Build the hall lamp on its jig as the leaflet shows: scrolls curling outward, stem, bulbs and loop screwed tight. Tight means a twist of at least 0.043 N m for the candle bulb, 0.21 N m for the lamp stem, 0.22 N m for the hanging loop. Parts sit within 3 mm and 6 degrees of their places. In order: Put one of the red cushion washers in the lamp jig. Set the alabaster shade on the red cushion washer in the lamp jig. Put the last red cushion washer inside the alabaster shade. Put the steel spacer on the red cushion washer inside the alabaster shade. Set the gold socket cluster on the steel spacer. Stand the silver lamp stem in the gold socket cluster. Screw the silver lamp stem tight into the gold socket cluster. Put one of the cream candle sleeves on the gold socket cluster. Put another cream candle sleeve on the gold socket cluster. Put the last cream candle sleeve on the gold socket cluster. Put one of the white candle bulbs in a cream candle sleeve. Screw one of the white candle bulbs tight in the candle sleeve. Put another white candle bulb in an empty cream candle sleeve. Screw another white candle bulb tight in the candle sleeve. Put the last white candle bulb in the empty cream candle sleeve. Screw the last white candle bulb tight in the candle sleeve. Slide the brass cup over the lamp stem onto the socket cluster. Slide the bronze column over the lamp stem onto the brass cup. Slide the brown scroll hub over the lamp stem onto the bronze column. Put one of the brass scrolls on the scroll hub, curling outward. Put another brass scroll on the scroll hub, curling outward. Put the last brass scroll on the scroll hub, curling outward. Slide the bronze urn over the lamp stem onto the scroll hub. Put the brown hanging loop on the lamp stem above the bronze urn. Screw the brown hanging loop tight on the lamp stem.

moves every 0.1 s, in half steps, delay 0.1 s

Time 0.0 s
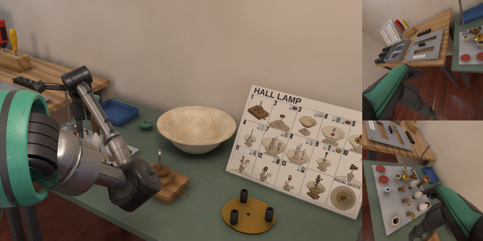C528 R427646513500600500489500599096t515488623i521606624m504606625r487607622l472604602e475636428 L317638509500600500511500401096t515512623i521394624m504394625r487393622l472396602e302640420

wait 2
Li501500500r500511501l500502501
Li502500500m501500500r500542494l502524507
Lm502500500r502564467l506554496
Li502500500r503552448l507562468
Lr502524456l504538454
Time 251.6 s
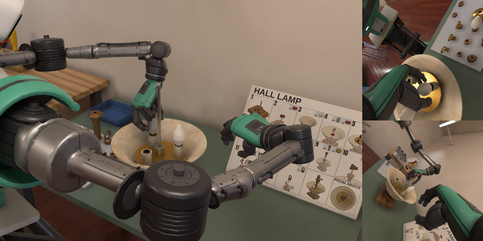C528 R534626453490581557438450560028t515525624i524568625m506569625r490540566l479539560e499588356 L480643514529596506572475565044t516484625i524425626m507424625r490458558l478459552e404594527

L501500507449408510500i499500500m499501500r500500504l501500504
L499500508453406515500i500502500r500499504l501500502
L499500506458406524500r500500502l500500502e447538527
L501500504466406531500r500500502
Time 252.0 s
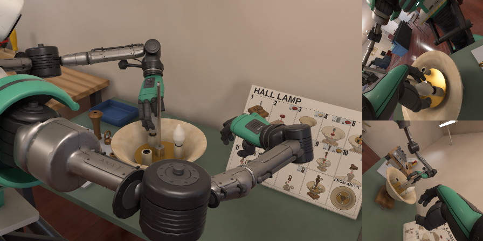C528 R534626454490581557438450560028t515525624i524568625m506569625r490540566l479539560e499588356 L480643515518597487513511599045t515483624i524423625m506424625r490458563l478460557e399602529

L503500503477406532500
L502500499503404529500t500499500r500501501l501500501e423500539
L501498492527404527500r500501501l501500501
L501496489535406531500
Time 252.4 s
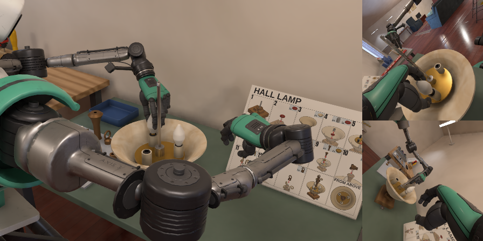C528 R534626454490581557438450560028t515525624i524568625m506569625r490540566l479539560e499588356 L480643515505599488443513581044t515483624i524423625m506424625r490459565l479460558e385606536

L504496489531406534500r500501501l500500501
L508498494522404536500
L507500497514402533500
L504500502508398522500e529462492
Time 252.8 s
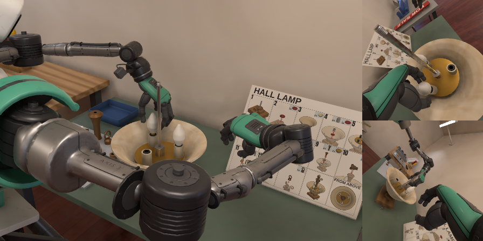C528 R534626453490581557438450560028t515525624i524568625m506569625r490540566l479539560e499589356 L480643514480598503405480524044t515483624i524423625m506424625r490460566l478461559e384595539

L498498504503394510500
L497498503501392502500
L497498503502390499500
L498500501503390500500e529490485
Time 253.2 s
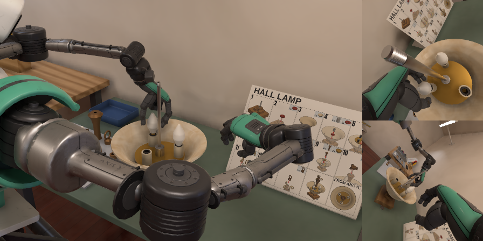C528 R534626454490581557438450560028t515525624i524568625m506569625r490540566l479539560e499589356 L480643515478596486417474450044t515483624i524423625m506424625r490460566l478461559e388590537

L497500500501392502500
L496498501495394504500
L494500502488394504500e532508479
L494502502487394503500
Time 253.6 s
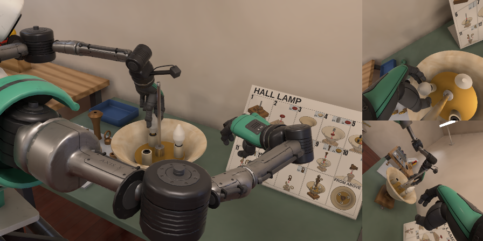C528 R534626453490581557438450560028t515525624i524568625m506569625r490540566l479539560e499588356 L480643515495596471478471407044t515483624i524423625m506424625r490460566l478461559e395589534

L493500501491394502500
L494500499495412504500e525494483
L496500498497434505500e521474485
L499498498498464504500
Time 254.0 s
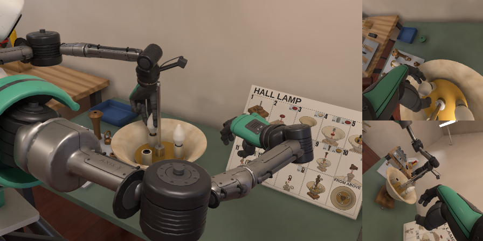C528 R534626454490581557438450560028t515525624i524568625m506569625r490540566l479539560e499588356 L480643515515594469543466417044t515483624i524423625m506424625r490460566l478461559e401591530

L500498500498488501500
hold
L498500501500500500500
hold
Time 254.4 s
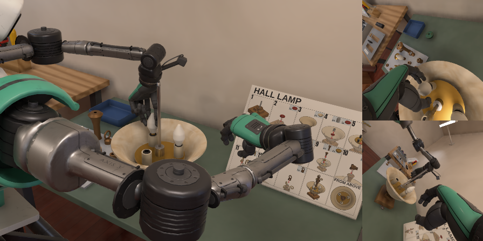C528 R534626454490581557438450560028t515525624i524568625m506569625r490540566l479539560e499588356 L480643515517594470552465422044t515483624i524423625m506424625r490460566l478461559e403588528

Lt500498500i500502500m500502500
L500500500502504499500t500495500i500505500m500505500
L500498500502508499500i500505500
L500498500500512497500t500496500i500505500m500505500
L500500500500520497500t500497500i500505500m500505500
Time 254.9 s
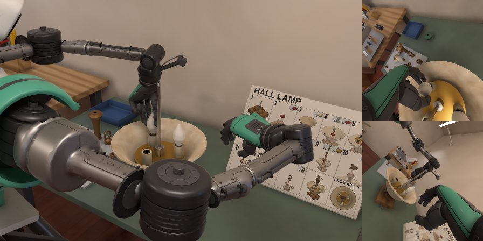C528 R534626453490581557438450560028t515525624i524568625m506569625r490540566l479539560e499588356 L480643515516594470549466420035t515478624i524428625m506428625r490460566l478461559e402588529

L503500500502552499500t500497500i500505500m500505500e486488511
L506500501502586499500t500499500i500501500m500501500
L506498498509602498500t500494499i499502499m500502499r500500499l500500499
L506496495516606497500t501489498i499505499m500504498r500500497l500500497e471484518
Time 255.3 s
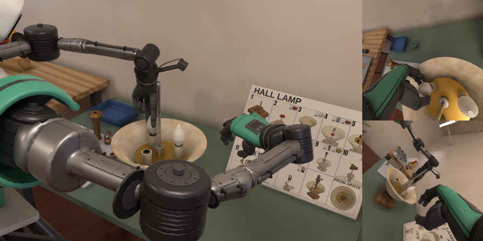C528 R534626454490581557438450560028t515525624i524568625m506569625r490540566l479539560e499589356 L480643515503594467508466406033t515478624i524430626m506430626r490460566l478461559e399587531

L503496495513606497500t501487497i499507498m500506497l501500497e470484520
L503498495506608498500t501489498m500506498r500500497
L503500497502608499500t501489498i499509498m500508498r500500497l501499498
L503500497499608498500l501499498e467506516
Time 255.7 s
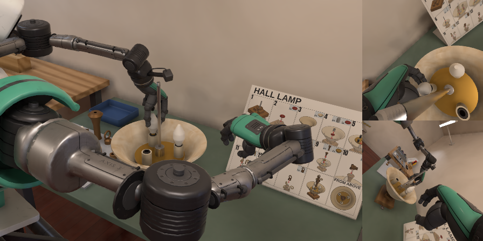C528 R534626454490581557438450560028t515525624i524568625m506569625r490540566l479539560e499589356 L480643515482596480437474427030t515475624i524430625m506430625r490460563l479460556e393585535

L499500496499608498500r500500497l500500498
L498500494499608498500i499507499r500500497l500500498
L496502495500606490500
L495502497496604480500t500489497i499508498r500499497l500499498e469528512
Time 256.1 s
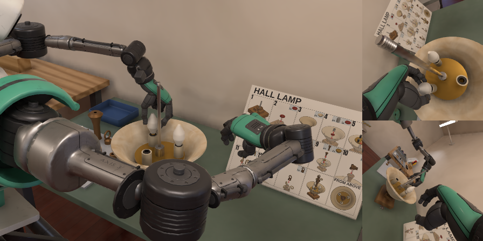C528 R534626453490581557438450560028t515525624i524568625m506569625r490540566l479539560e499588356 L481643514475597499403475495029t515475624i524431626m506431625r490460559l479460554e388587538

L492502499489600470500
L490502503481596464500
L492502506473590463500r500499499l500499499
L493502508466588468500
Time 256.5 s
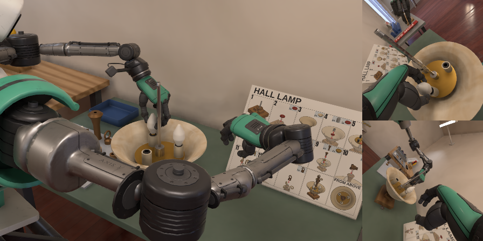C528 R534626453490581557438450560028t515525624i524568625m506569625r490540566l479539560e499588356 L480643514498600501422498563027t515474623i524431625m506431626r490459557l478459552e381595540

L496504508472592471500
L498504504486596470500m500508497r500499499
L499502498506596472500t501492499e576488464
L498502494527596473500
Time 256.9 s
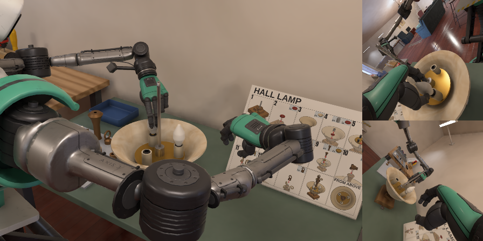C528 R534626454490581557438450560028t515525624i524568625m506569625r490540566l479539560e499588356 L480643515514597482481520596027t515473623i524431625m506431626r490458556l478458551e389604534

L498502494540596476500
L496502495542596479500
L495504497547594482500e535462479
L496504498551592484500t500488497i499505499m500504498r499499500
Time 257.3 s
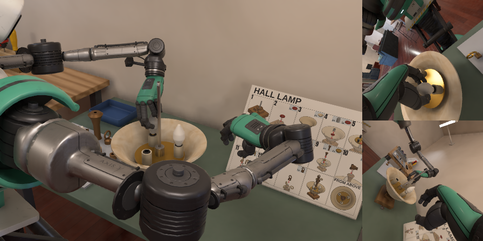C528 R534626453490581557438450560028t515525624i524568625m506569625r490540566l479539560e499589356 L480643514525597496550491586027t516475624i524432625m506434624r490458556l478458551e401598528

L494504499553592480500
L493506501551590474500e482474519
L494504502542580476500
L496500501534564485500t498487497m500504500
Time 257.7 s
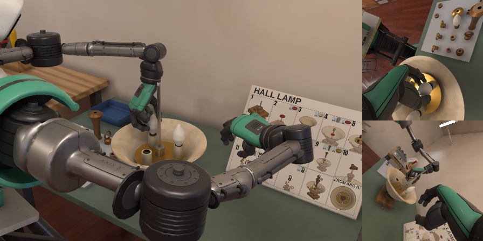C528 R534626453490581557438450560028t515525624i524568625m506569625r490540566l479539560e499588356 L479643514543590508585456529030t517477625i523431625m506433623r490457556l478458551e402591529

L498498501525540493500
hold
hold
hold
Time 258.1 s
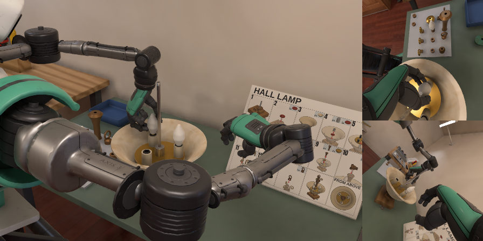C528 R534626454490581557438450560028t515525624i524568625m506569625r490540566l479539560e499588356 L479644514549587509587451501031t515478625i523431625m506431624r489457556l478458551e400589531

hold
hold
L500494500
hold
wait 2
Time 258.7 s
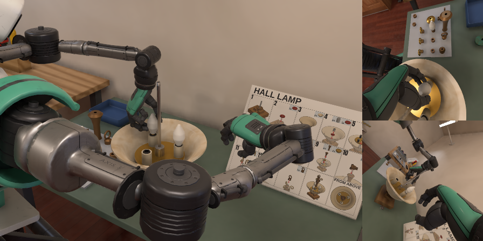C528 R534626454490581557438450560028t515525624i524568625m506569625r490540566l479539560e499588356 L479643514549587509587451502032t515477625i524431625m506431625r489457556l478458551e400589531

L500496500499498498500t500490498i500505499m500505499
L500496500496494498500t500497500i500501500m500502500
L500498500494490499500t500501500i500499500m500500499
L500498500491480502500t500502500m500499500
L503498500479452512500t500502500i500499500m500499500
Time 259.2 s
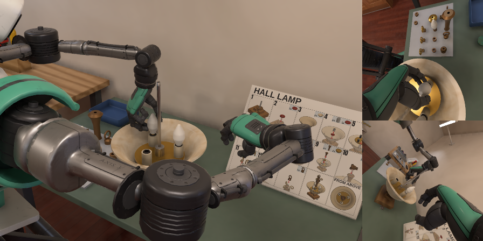C528 R534626453490581557438450560028t515525624i524568625m506569625r490540566l479539560e499588356 L479643515549587509587451507034t514478625i524429626m505429626r489457556l478458551e399589531

L506498501465424523500t501503500i500498500m500498500
L507500502455412527500t501505500i500494500m500495500r500501502l500501501e527518476
L505500503450408525500l501502503
L503500503449408516500t500502500i500497500m501497500r500502506l501502506
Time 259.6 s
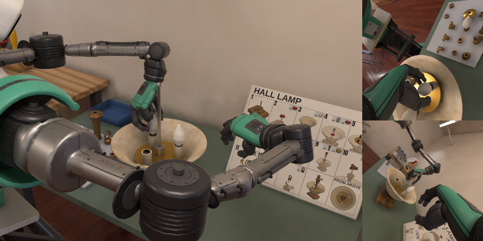C528 R534626453490581557438450560028t515525624i524568625m506569625r490540566l479539560e499588356 L480643515531595508577470557040t515481625i524426626m506426625r490457557l478458551e404592527

L499502506449408510500m501500500r500501504l500501504
L499500508453406515500i500501500l500500502e448538532
L501500507458406524500r500500502l500500502
L503500503466406531500
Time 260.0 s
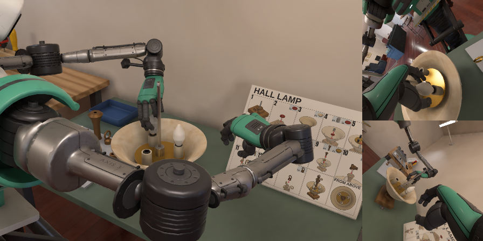C528 R534626454490581557438450560028t515525624i524568625m506569625r490540566l479539560e499588356 L480643515520597489522507597045t515483625i524423626m506424626r490459562l478460556e398600530

L501500502478406533500r500500502e432520534
L500498497503406529500r500500502l501500501
L501498492526406525500r500500502l501500501
L501496489533408528500
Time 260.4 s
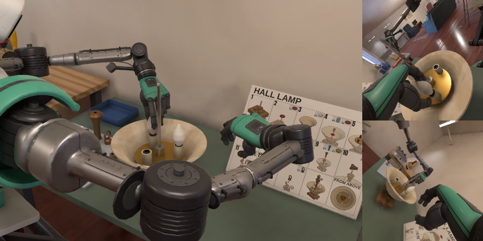C528 R534626454490581557438450560028t515525624i524568625m506569625r490540566l479539560e499589356 L480643515507599485451517586044t515483625i524424626m507424626r490459564l478460558e385603537

L504498489531410532500r500500501e499432511
L507498492523406535500l500501501e524432498
L506498498515402534500e540444489
L503500500506398523500
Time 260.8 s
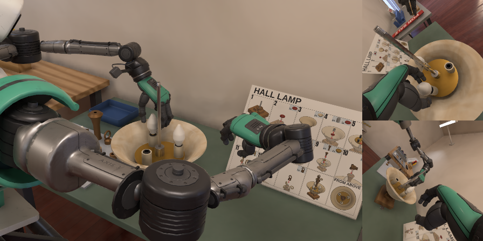C528 R534626453490581557438450560028t515525624i524568625m506569625r490540566l479539560e499588356 L480643514485599504408485535044t515483625i524424626m507424626r490459565l479461559e383591539

L501500504503394510500
L498498504503390503500e517478492
L495498504501390502500
L496500501500392500500
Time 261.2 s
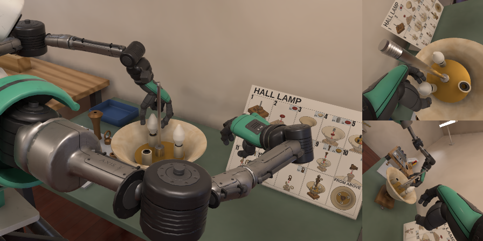C528 R534626454490581557438450560028t515525624i524568625m506569625r490540566l479539560e499588356 L480643515476596489412474460044t515483625i524424626m507424626r490459566l478461560e389585537

L496502501500392500500e536492481
L497502503495392504500
L495500504489394506500
L494500502488394504500e532510479
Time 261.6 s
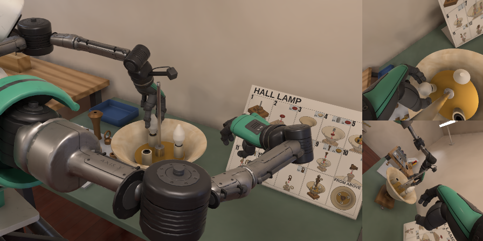C528 R534626453490581557438450560028t515525624i524568625m506569625r490540566l479539560e499589356 L480643515492596473468472410044t515483625i524424626m507424626r490459566l478461560e395584534

L494500499491394502500
L495500497496410501500
L495500497497432505500
L499500498498460504500
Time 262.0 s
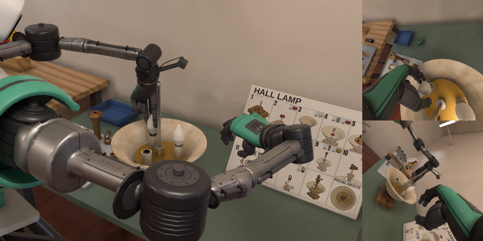C528 R534626454490581557438450560028t515525624i524568625m506569625r490540566l479539560e499589356 L480643515513594468537466414044t515483625i524424626m507424626r490459566l478461560e401587530

hold
hold
hold
hold
hold
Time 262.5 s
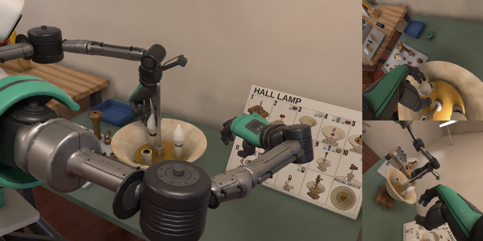C528 R534626453490581557438450560028t515525624i524568625m506569625r490540566l479539560e499589356 L480643515517594470552466422044t515483625i524424626m507424626r490459566l478461560e403588528

hold
L500502500
hold
L497500500
hold
Lt500497500i500502500m500502500
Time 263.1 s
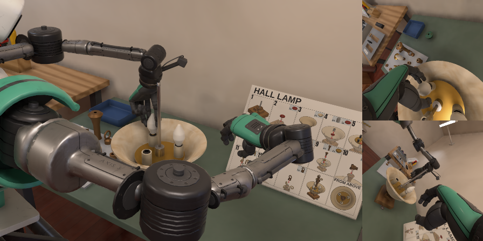C528 R534626453490581557438450560028t515525624i524568625m506569625r490540566l479539560e499589356 L480643515517594470552466422044t515483625i524424626m507424626r490459566l478461560e403588529

L500500500500502500500t500494500i500506500m500506500
L500500500502506499500
L500500500500512497500t500494500i500506500m500506500
L501498502500518497500t500494500i500506500m500506500e494490505
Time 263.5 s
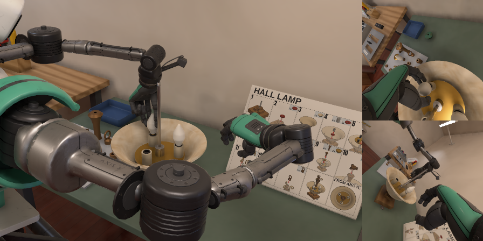C528 R534626453490581557438450560028t515525624i524568625m506569625r490540566l479539560e499589356 L480644515517594470550466421035t515479625i524429626m506428626r490459566l478461560e402588529

L503498500502548499500t500498500i500501500m500501500
L504498502502584499500t500495499i499503499m500502499l501499499
L504500499507602499500t501490497i499505498m500505497r500500498l501499498e474486519
L505500496516604497500t501486496i499508498m500507497r500500497l501500497
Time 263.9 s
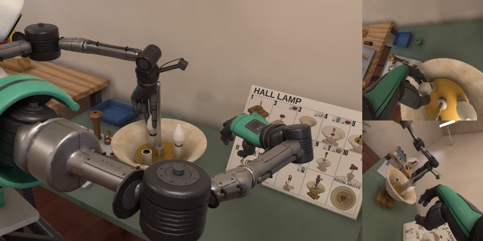C528 R534626454490581557438450560028t515525624i524568625m506569625r490540566l479539560e499588356 L480643515506594466519466408032t515477625i524430626m506430626r490459566l479461560e400586531

L505498496515606496500l501500497
L505498496506608498500m500507498r500500497e464494522
L503498497502608499500r500500497l501500497
L502498496499608498500
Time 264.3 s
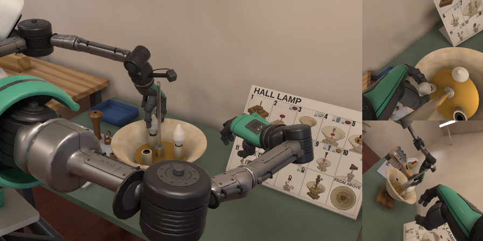C528 R534626453490581557438450560028t515525624i524568625m506569625r490540566l479539560e499589356 L480644515485596478446473420030t515475624i524430625m507430625r490459562l479461556e393584535

L502498496499608498500r500499497l500500498e474510513
L501498494500608497500l500500498
L498498494500608490500
L495496497498606481500i499508498r500499497l500499498
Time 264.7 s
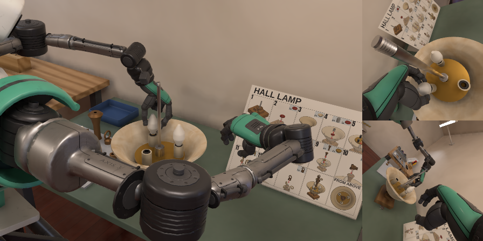C528 R534626454490581557438450560028t515525624i524568625m506569625r490540566l479539560e499589356 L480644514474596495405474483030t515475624i524430625m507430625r490459559l479461554e388586538

L493496498492600471500
L490498500483594463500e461550509
L491500505474592462500e477562498
L495504507469590466500t503489498m499507498r500499499l500499499e512566483
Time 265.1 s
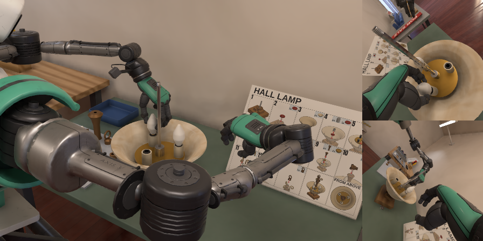C528 R534626454490581557438450560028t515525624i524568625m506569625r490540566l479539560e499588356 L480643514494600502416494554028t514474624i524432625m507431625r490458557l479460552e381595540

L498506507473592470500e546550471
L498506504485596471500
L497506500503598472500
L497506497525596474500t500491498m500508497l500499500
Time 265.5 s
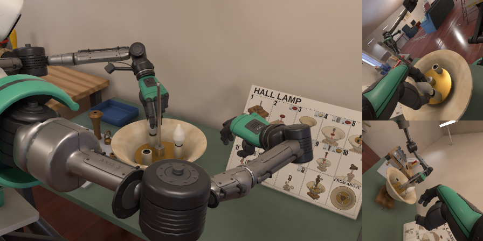C528 R534626454490581557438450560028t515525624i524568625m506569625r490540566l479539560e499588356 L480643515513598483470521593027t516473624i524431625m506431626r490457556l478459551e389604535

L498506494542594476500e560460472
L495506494546596478500
L496504495547596482500t499489498m501505498
L497504497551594484500
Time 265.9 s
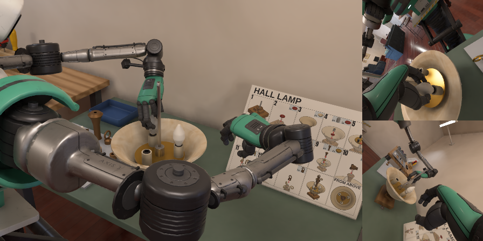C528 R534626453490581557438450560028t515525624i524568625m506569625r490540566l479539560e499589356 L480643514523597494540496592027t517475624i524433625m505433624r490457556l478458551e401598529

L497504500553592480500t498487497i499505500m501503500e506466501
L496504501553590473500
L496504501547582475500
L497504503539566484500
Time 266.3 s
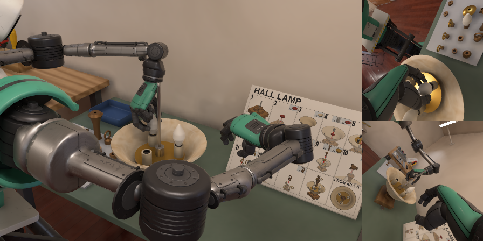C528 R534626453490581558437450560028t515525624i524568625m506569625r490540566l479539560e499588356 L479644514540591507583461539030t517477625i524431626m506433624r490457556l478458551e402592529

L500502503526542491500
L501498502513518497500
hold
hold
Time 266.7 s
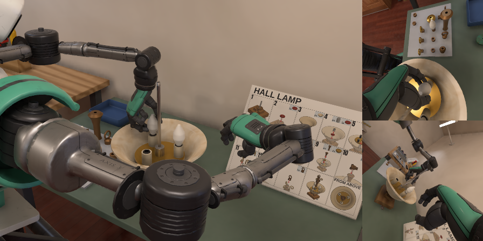C528 R534626454490581557438450560028t515525624i524568625m506569625r490540566l479539560e499589356 L479644514549587509587451502031t515477625i524431626m507431625r490457556l478458551e400590531

L501498502500498497500t499489498i499505499m500505499
L501498502497494497500t500496500i500502500m500502500
L500498500495488497500t500501500i500499500m500499500
L500498500490478500500t501501500i500499500m500499500
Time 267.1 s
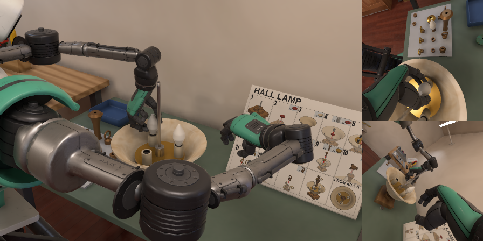C528 R534626454490581557438450560028t515525624i524568625m506569625r490540566l479539560e499589356 L479644514549587509587451503032t514478625i524431626m507430625r490457556l478458551e400590531

L504498502477450513500t501502500i500498500m500498500e517504486
L507498502463420525500t501502500i500498500m500498500
L507496502453406528500t500505500i500494500m500495500r500501502l500501501
L505498503446404523500t500504499i499494499m500494499l501503503
